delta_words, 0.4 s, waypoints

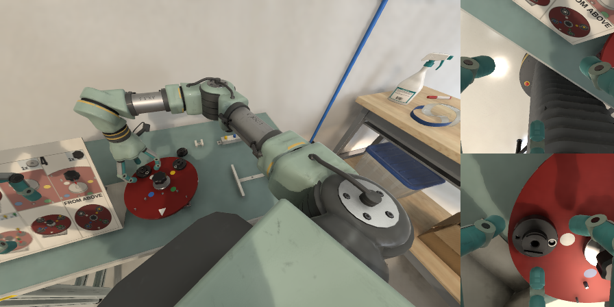R -305 430 325, 0 100 0, 67 0 -75, 72, tips 0 -44 147, 38 22 146, -37 22 147. L -415 292 95, 0 100 0, 16 0 99, 94, tips 0 55 147, 48 -27 147, -48 -27 146. Base. Camera 531, 0 73 68, 100 0 0

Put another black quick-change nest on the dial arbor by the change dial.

R right 41 up 29 away 47 cw 3 open 3t500499500i502501500m498501500 L right 0 open 1t500500500i500500500m499500500 B500500500
